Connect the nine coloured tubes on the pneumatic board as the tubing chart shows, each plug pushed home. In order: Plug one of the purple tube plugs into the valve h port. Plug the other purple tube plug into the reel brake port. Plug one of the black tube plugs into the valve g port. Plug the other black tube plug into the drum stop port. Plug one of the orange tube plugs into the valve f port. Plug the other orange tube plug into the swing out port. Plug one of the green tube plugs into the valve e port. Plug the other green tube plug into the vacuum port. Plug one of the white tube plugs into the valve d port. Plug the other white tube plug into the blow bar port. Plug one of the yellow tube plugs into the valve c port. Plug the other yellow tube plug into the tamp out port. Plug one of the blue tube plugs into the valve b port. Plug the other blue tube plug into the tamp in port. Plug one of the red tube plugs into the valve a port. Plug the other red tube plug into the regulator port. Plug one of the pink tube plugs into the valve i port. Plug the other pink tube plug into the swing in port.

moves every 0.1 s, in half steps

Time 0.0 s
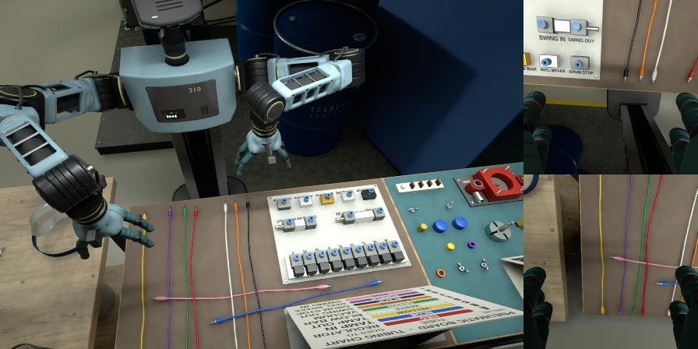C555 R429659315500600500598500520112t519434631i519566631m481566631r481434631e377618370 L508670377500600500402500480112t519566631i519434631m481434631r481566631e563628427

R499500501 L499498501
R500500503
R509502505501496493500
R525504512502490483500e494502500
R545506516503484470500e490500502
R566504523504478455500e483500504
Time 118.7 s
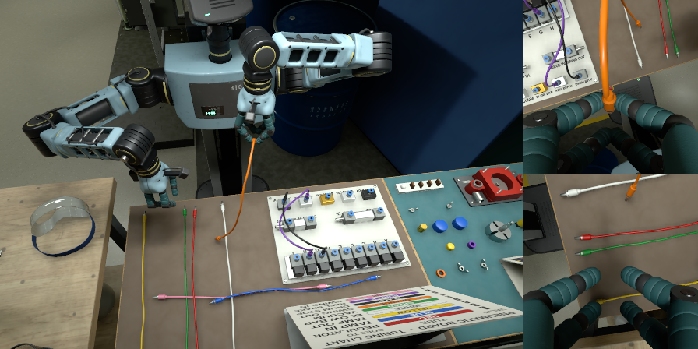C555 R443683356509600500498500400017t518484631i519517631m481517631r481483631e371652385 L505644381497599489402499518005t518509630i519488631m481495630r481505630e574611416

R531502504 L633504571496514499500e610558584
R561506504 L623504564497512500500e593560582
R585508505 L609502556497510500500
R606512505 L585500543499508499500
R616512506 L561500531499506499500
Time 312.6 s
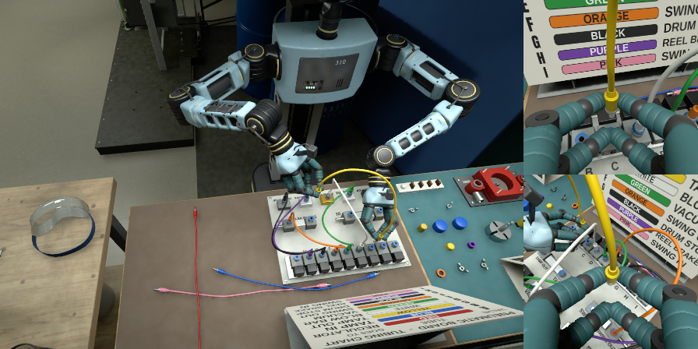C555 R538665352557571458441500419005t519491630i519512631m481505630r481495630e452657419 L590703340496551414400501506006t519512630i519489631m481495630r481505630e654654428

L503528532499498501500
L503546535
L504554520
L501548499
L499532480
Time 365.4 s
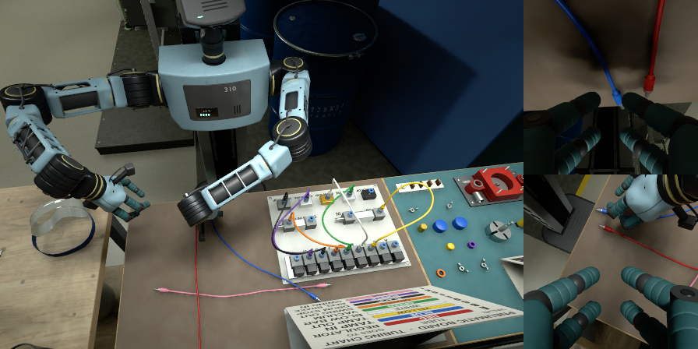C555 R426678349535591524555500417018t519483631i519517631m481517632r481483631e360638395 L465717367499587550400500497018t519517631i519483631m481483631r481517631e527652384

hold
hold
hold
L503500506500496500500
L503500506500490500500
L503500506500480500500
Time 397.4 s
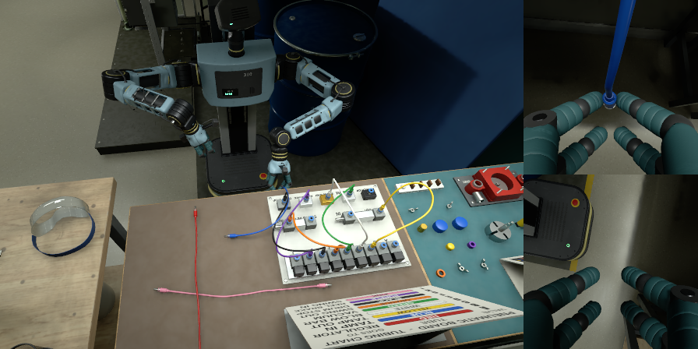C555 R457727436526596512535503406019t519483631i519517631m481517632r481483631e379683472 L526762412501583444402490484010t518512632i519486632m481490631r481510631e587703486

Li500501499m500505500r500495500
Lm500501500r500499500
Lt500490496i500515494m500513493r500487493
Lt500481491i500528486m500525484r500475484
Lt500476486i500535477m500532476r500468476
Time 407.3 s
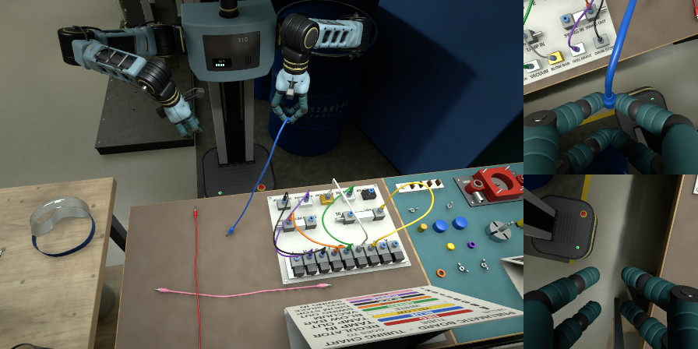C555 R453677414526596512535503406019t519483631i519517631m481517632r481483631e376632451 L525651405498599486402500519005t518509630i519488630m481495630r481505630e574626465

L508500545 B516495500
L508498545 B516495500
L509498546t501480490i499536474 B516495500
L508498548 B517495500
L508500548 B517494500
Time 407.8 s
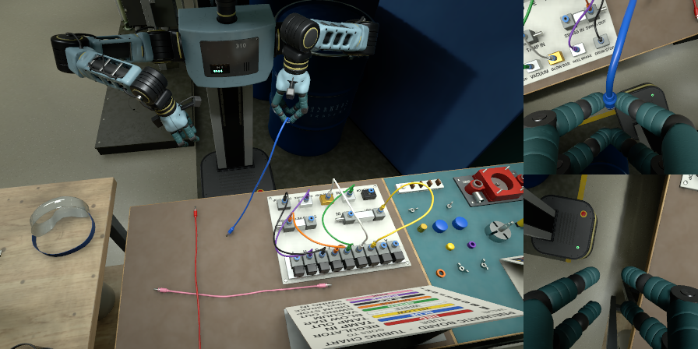C555 R452677406526596512535502406019t519483631i519517631m481517632r481483631e374632442 L525651405497599486402500519005t519510630i519489630m481495630r481505630e578627461

L508500548t500479489i499535475 B517494500
L508500548 B517494500
L506498549 B518495500
L509498549 B518494500
L508498548 B517494500
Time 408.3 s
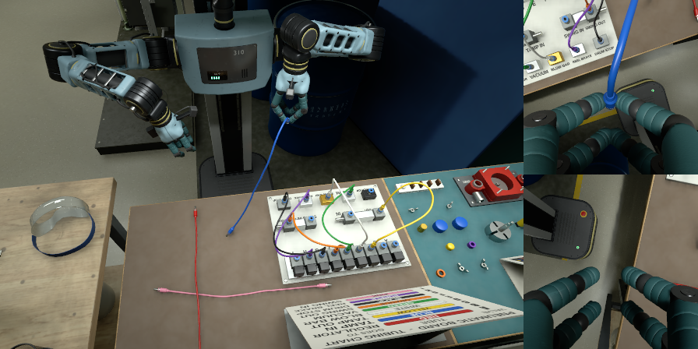C555 R450677396526596512535503406019t519483631i519517631m481517632r481483631e373632433 L525651405497599486402500519005t519510630i519489630m481495630r481505630e582628455

L508500548 B517494500
L506498549 B517495500
L508498548 B517495500
L509500546 B517495500
L509500546 B517494500
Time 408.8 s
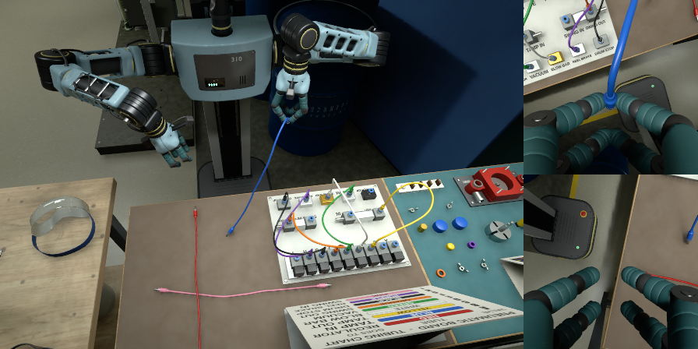C555 R449677387526596512535503406019t519483631i519517631m481517632r481483631e372632423 L525651405497599486402500519005t519510630i519489630m481495630r481505630e585629451

L508500545 B516494500
L505498545e515498525 B516495501
L506498546 B516495500
L508498545 B515495500
L507500542 B515495500
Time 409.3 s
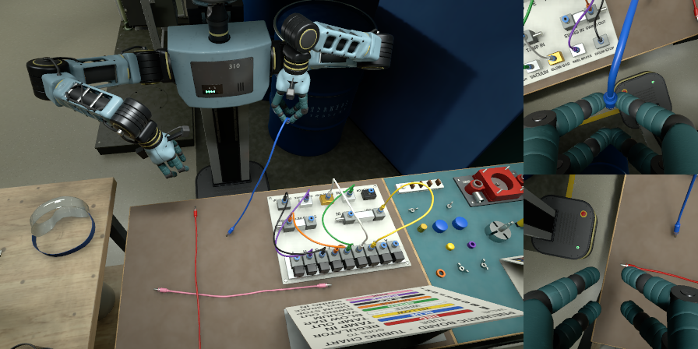C555 R448677378526596512535503406019t519483631i519517631m481517632r481483631e370632415 L525651405497599486402500519005t519510630i519489630m481495630r481505630e587629447

L506500541 B514496500
L506500538 B514496500
L506498538 B513496500
L506498538 B513495500
L506498535 B512496500
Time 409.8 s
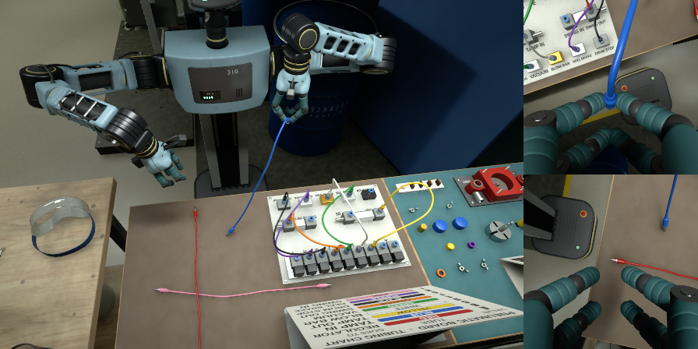C555 R447677371526596512535503406019t519483631i519517631m481517632r481483631e369632407 L525651405497599486402500519005t519510630i519489630m481495630r481505630e588630444

L504500534 B512496500
L504500531i500534476 B511496500
L506500529 B510496500
L504498528 B509497500
L504498528 B509498500
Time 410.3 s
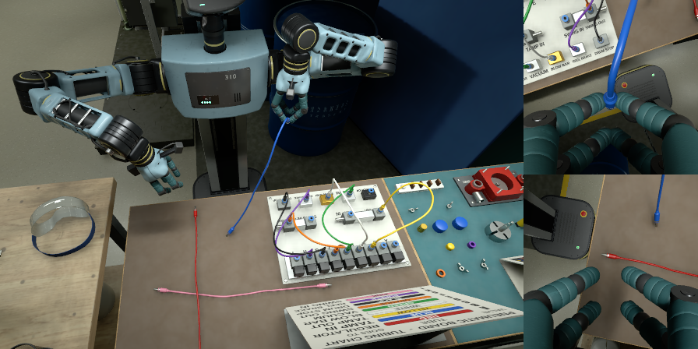C555 R446677365526596512535503406019t519483631i519517631m481517632r481483631e368632401 L525651405497599486402500519005t519510630i519489630m481495630r481505630e589630441

L504498525 B508498500
L504500522 B507498500
L502500518 B506498500
L501500520 B506498500
L501498517 B505498500
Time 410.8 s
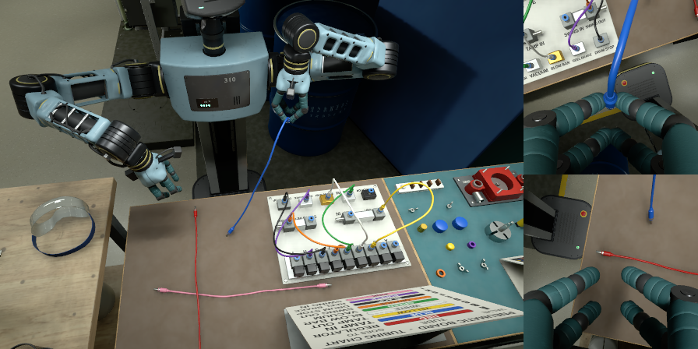C555 R445677362526596512535503406019t519483631i519517631m481517632r481483631e368632398 L525651406497599486402500519005t519510630i519489630m481495630r481505630e589631440

L502498513 B504498500
L502498510 B503499500
L500500508
L500500508 B501500500
hold
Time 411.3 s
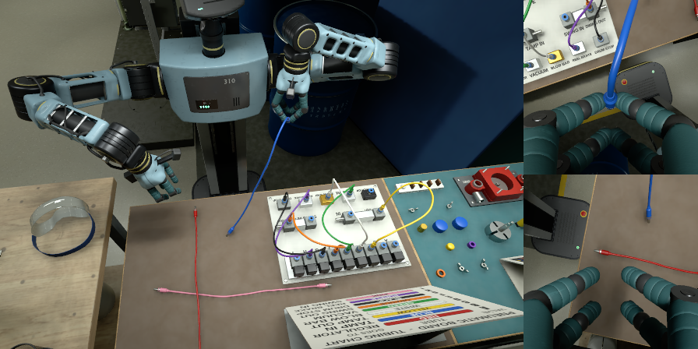C555 R445677361526596512535503406019t519483631i519517631m481517632r481483631e367632396 L525651406497599486402500519005t519510630i519489630m481495630r481505630e590631439

hold
hold
Lt499478488i500534477
hold
hold
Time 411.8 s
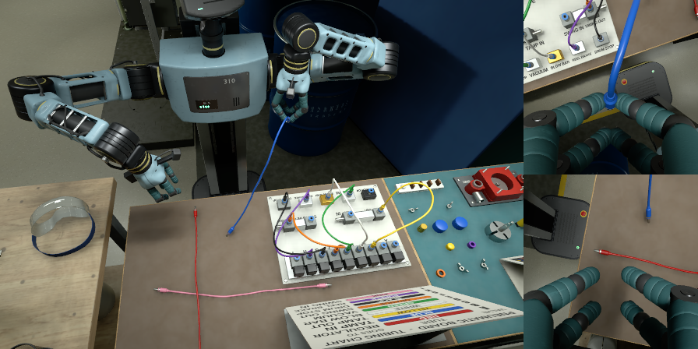C555 R445677361526596512535503406019t519483631i519517631m481517632r481483631e367632396 L525651406497599487402500519005t518510630i519489630m481495630r481505630e590631439

hold
hold
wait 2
L501496496500502500500
L504492490
L507486477497506500500
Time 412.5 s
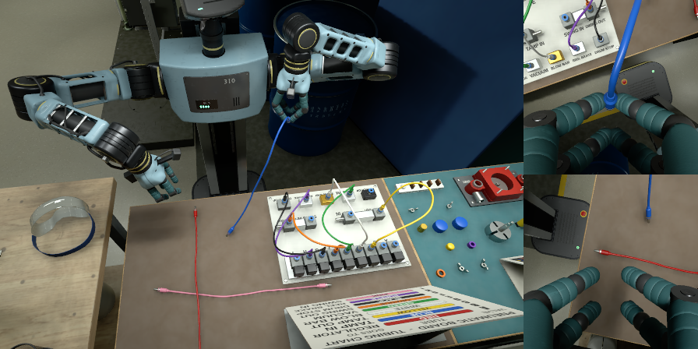C555 R445677361526596512535503406019t519483631i519517631m481517632r481483631e367632396 L525651405497599487402500520005t518510630i519489630m481495630r481505630e590631439

R501500501 L511480467497508500500
R513504501499500501500 L514476458497510500500
R528512499499502504500 L514474458497510500500
R552522496496504507500 L511478464497510500500
R576532494496506510500 L510484474e494490497
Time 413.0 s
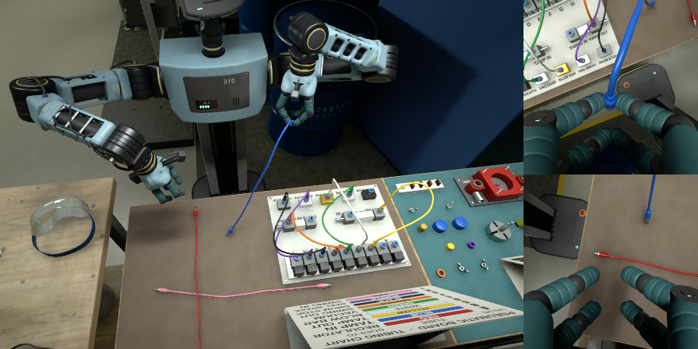C555 R449679360524596512534503406019t519483631i519517631m481517632r481483631e371631394 L528646398496599486403500526005t518510630i519489630m481495630r481505630e588631436

R594540492495506512500 L506490484497504500500
R606546491493506513500
R610548490491506513500e611482450
R611550488491508513500e617486455
R607548490492508512500e619492462
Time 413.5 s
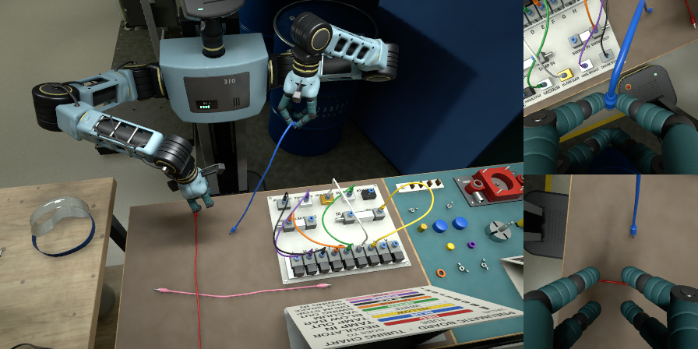C555 R469688358515599507530502405019t519483631i519517631m481517632r481483631e390628384 L529645395496599485404500528005t518510630i519489630m481495630r481505630e588630436

R601546490492508512500e615500470
R583538492492506509500e595504479
R561528496495504506500
R535516500
R516506501
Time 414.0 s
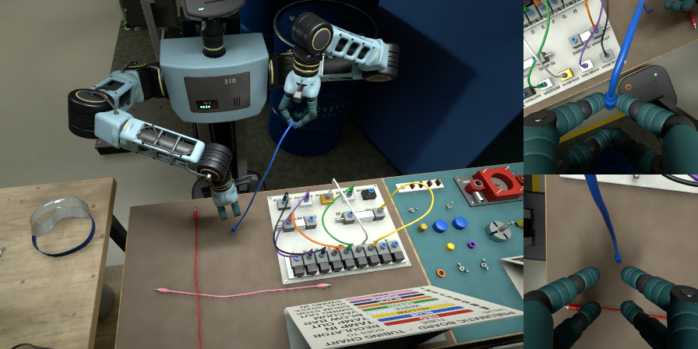C555 R485695356508600503526501403019t519483631i519517631m481517632r481483631e409628379 L529645395496599485404500528005t518510630i519489630m481495630r481505630e588630436

hold
hold
L497500503
hold
hold
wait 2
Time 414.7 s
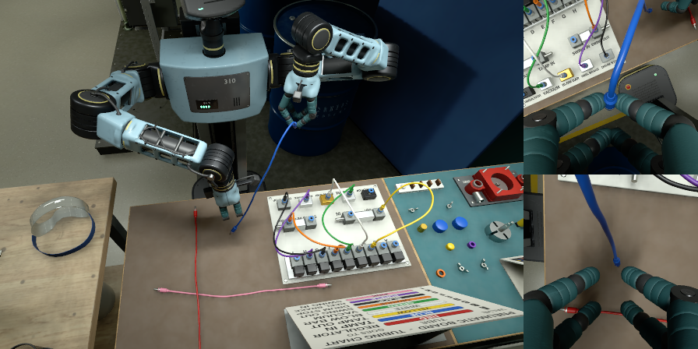C555 R486696356509600503526500403019t519483631i519517631m481517632r481483631e409628379 L529646395496599485404500528005t518510630i519489630m481495630r481505630e588630436

hold
R488518492500490497500
R481538482501480496500 Lt501478487i499533478
R472570474502470491500
R470590470502464491500e481558482
R476590478502470491500e487552485
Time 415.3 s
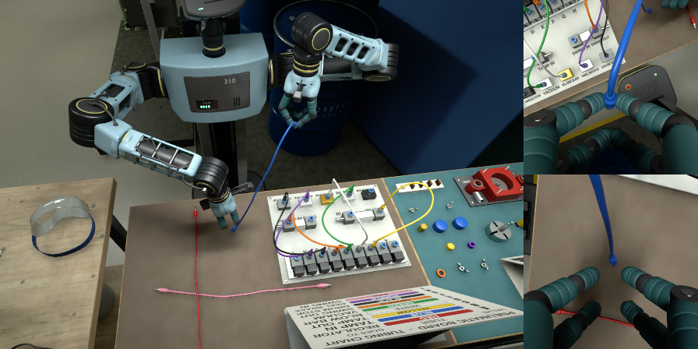C555 R482704352512599505539500408019t519483631i519517631m481517632r481483631e406634377 L529646395496599485404500528005t519510630i519489630m481495630r481505630e588630436

R487572488
R493544496500492497500
hold
hold
hold
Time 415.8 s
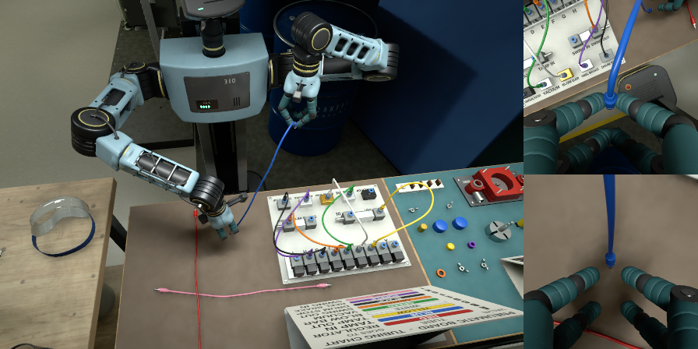C555 R481714350513599507547500411019t519483631i519517631m481517632r481483631e406639376 L529645395496599485404500528005t519510630i519489630m481495630r481505630e588630436

hold
R500512503499500501500
R502526504497498503500
R505544507496498504500
R506554505496500504500
